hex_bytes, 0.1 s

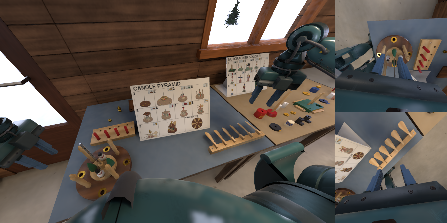R 363 269 342, 0 100 -1, 95 -1 -30, 50. L -372 342 150, 14 99 1, -3 0 100, 35. Base. Head -17 43. Camera 548, 0 69 73, 100 0 0

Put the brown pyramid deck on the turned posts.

8008008008008008008C886785A7CB7ED8487FDAEA800800800800800
